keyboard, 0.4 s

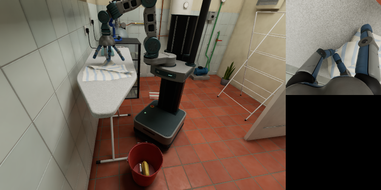R -238 300 935, 0 100 0, -9 0 -100, 0, tips 0 -8 160, 107 0 151, 0 11 159, -107 0 151. Camera 1229, 2 55 84, 100 -4 0

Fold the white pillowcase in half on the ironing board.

> a13 r48 s43 e5 thumb 0 -1 1 index 1 0 -1 ring 3 0 2
